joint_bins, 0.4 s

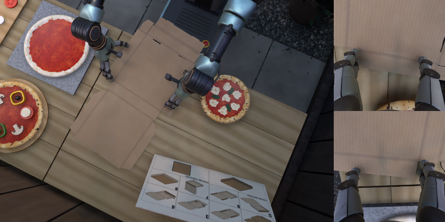R joints 44 -4 30 14 -74 -1, 607 -131 19, -1 27 -96, 100 0 -1, 126, tips 0 -75 145, 12 74 147, -12 73 147. L joints 44 -4 31 13 -75 -1, 607 128 22, -1 -28 -96, -100 0 1, 126, tips 0 75 146, 12 -74 147, -12 -74 147. Torso joints 822. Base. Camera 853 206 1086, -14 -7 -99, -44 90 0

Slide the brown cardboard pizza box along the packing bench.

127 128 130 128 127 128 255 128 128 128 128 128 128 128 129 128 127 128 131 128 127 128 255 128 128 128 128 128 128 128 127 128 128 129 128 128
